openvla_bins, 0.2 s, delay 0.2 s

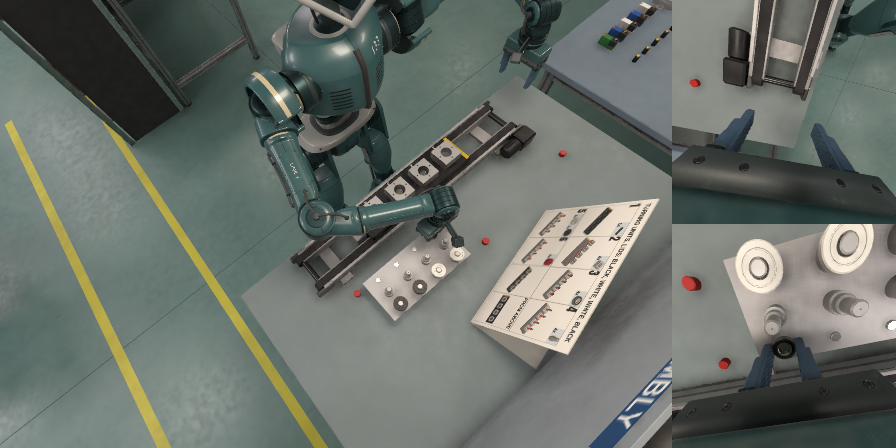R 281 26 1029, 13 38 92, -77 62 -14, 31. L 534 -441 1057, 13 38 92, -62 -69 37, 80. Base. Camera 1943, -13 -38 -92

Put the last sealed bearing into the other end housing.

124 116 103 128 128 128 43 128 128 128 128 128 128 185 128 128 128
